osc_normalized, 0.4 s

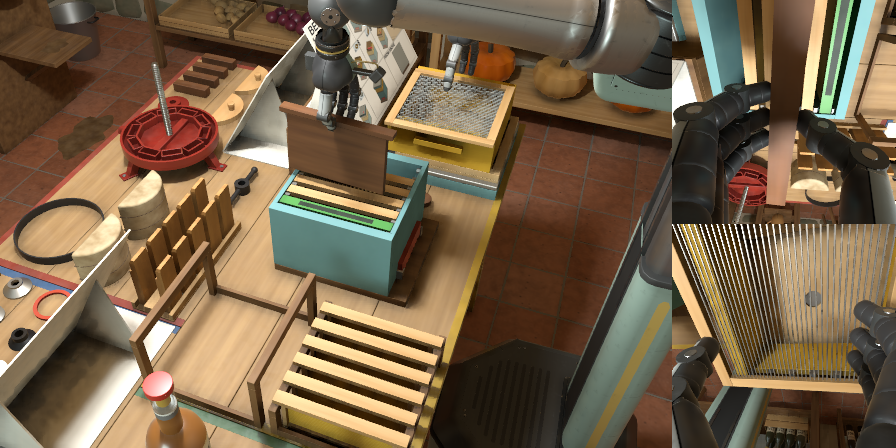R 396 -344 244, 2 18 -98, -9 -98 -18, 110, tips 0 -65 145, 23 63 147, 0 63 147, -23 63 147. L 553 69 354, 0 -6 -100, 9 99 -6, 16, tips 0 17 144, 23 -17 146, 0 -17 146, -23 -17 146. Base. Camera 193 1064 1084, 25 -68 -69, -94 -34 -1

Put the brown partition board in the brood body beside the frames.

[0.003, -0.011, -0.005, 0.005, -0.001, 0.000, -0.74, 0.000, 0.000, 0.000, 0.000, 0.000, 0.000, 0.000, 0.000, 0.000, 0.000, 0.000, 0.000, 0.003, -0.012, -0.001, 0.005, -0.001, 0.000, 0.98, 0.000, 0.000, 0.000, 0.000, 0.000, 0.000, 0.000, 0.000, 0.000, 0.000, 0.000, 0.000, -0.120, -0.591, 0.059]
